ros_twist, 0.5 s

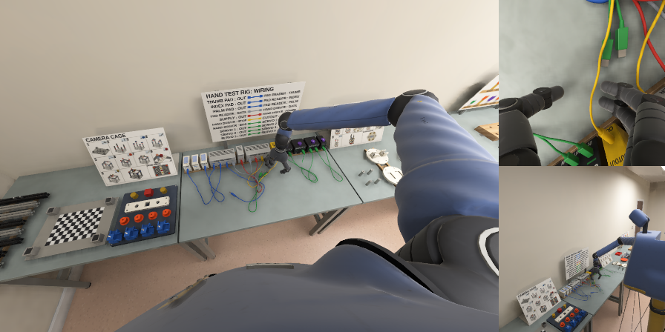R 721 -320 24, 1 1 -100, 77 64 1, 60, tips 0 -42 168, 15 40 169, -15 41 169. Base. Head -12 52. Camera 131 -23 878, 60 -12 -79, -21 -98 0

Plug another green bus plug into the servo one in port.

twist: {linear: {x: -0.012, y: -0.005, z: -0.014}, angular: {x: -0.02, y: 0.02, z: 0.01}}
gripper: {position: 0.060}
thumb: {thumb_x: 0.000, thumb_y: 0.000, thumb_z: 0.000}
index: {index_x: 0.000, index_y: 0.000, index_z: 0.000}
middle: {middle_x: 0.000, middle_y: 0.000, middle_z: 0.000}
cmd_vel: {linear: {x: 0.000, y: 0.000}, angular: {z: 0.000}}
head: {pan: 0.00, tilt: 0.00}
